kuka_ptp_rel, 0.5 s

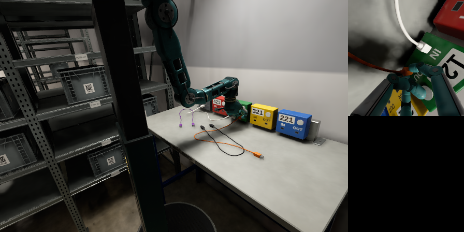R joints 2 7 94 0 -101 -10, 506 4 49, 63 10 -77, 76 11 64, 23, tips 0 29 106, 14 8 149, -13 7 149. Torso joints 836. Base. Camera -216 -687 479, 37 85 -38, 90 -43 -10

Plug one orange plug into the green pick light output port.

PTP_REL {A1 0.47, A2 -3.00, A3 4.32, A4 0.03, A5 -1.08, A6 -0.46}
GRIP(8.7)
SET_thumb({thumb_x 0.0, thumb_y 0.0, thumb_z -0.9})
